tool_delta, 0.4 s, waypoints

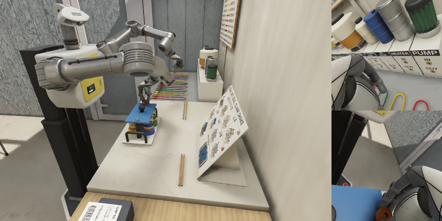R -133 438 990, 1 100 0, -75 0 66, 19, tips 15 30 134, 25 64 135, 8 67 135, -11 46 60. L 81 365 1356, -1 100 0, -76 -1 -65, 19, tips 16 -26 123, 17 -76 123, 7 -47 80, -11 -43 71. Base. Camera 583, -1 46 89, 100 2 0

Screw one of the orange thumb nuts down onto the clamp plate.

R498501503500499606485t502534486i498483493m498483493r500500500 L500499500500500500501t500500500i500500500m500500500r500500499 B500500500
